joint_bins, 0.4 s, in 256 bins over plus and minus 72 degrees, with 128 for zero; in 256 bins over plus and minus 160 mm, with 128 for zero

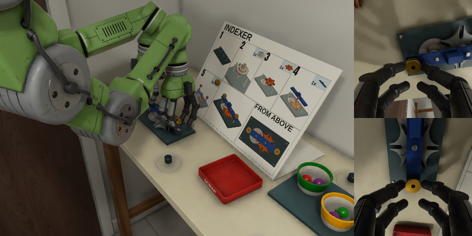R joints -30 16 15 76 122 139 153, 485 19 60, 0 -8 -100, 100 6 0, 25, tips 19 -19 147, 18 21 147, -18 17 147, -18 -17 147. L joints -2 -13 63 49 128 135 -151, 467 190 61, -14 3 -99, -22 -98 0, 21, tips 18 18 147, 18 -19 147, -18 -12 145, -18 15 145. Torso joints 821. Base. Camera 66 -574 569, 47 68 -56, 82 -57 -1

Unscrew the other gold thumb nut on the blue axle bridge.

128 124 134 125 138 114 48 10 128 141 123 128 110 121 128 112 121 128 144 121 132 133 110 147 136 133 213 9 129 121 125 128 137 124 128 136 124 128 120 124 128 128 128 128
